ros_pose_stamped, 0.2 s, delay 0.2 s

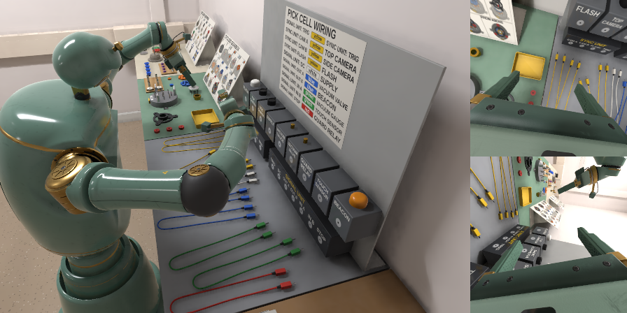R 519 30 275, 12 97 -22, -32 24 92, 110. L 454 381 255, 50 0 -87, 0 -100 0, 110. Camera 281 -844 742, 23 78 -58, 96 -29 0
right_pose: {position: {x: 0.5192, y: 0.0298, z: 0.2753}, orientation: {x: -0.090, y: 0.774, z: 0.609, w: 0.147}}
right_gripper: {position: 0.1100}
left_pose: {position: {x: 0.4543, y: 0.3815, z: 0.2553}, orientation: {x: 0.966, y: -0.002, z: 0.258, w: 0.001}}
left_gripper: {position: 0.1100}

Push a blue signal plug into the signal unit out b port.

right_pose: {position: {x: 0.5810, y: 0.0144, z: 0.2606}, orientation: {x: 0.400, y: 0.659, z: 0.637, w: 0.008}}
left_pose: {position: {x: 0.4542, y: 0.3815, z: 0.2553}, orientation: {x: 0.966, y: -0.002, z: 0.258, w: 0.001}}
